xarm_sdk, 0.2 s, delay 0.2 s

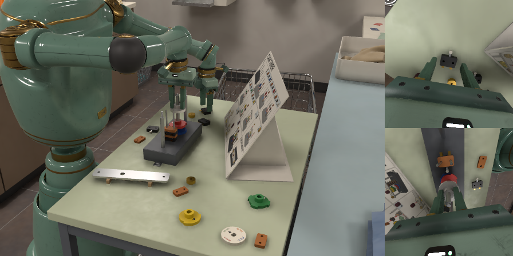R 415 25 136, 0 0 -100, -100 -4 0, 23. L 443 286 31, 0 0 -100, 60 -80 0, 57. Base. Camera 814 -1148 662, -26 86 -44, 96 29 0
right.set_servo_cartesian([415.2, 25.3, 136.4, -179.9, 0.0, -87.6])
right.set_gripper_position(176)
left.set_servo_cartesian([443.1, 285.6, 31.5, 180.0, 0.1, 36.9])
left.set_gripper_position(444)
base.move(0.0, 0.0, 0.0)

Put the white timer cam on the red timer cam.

right.set_servo_cartesian([415.0, 25.1, 126.1, -179.9, 0.1, -87.6])
right.set_gripper_position(91)
left.set_servo_cartesian([443.0, 285.6, 31.5, 179.9, 0.1, 36.9])
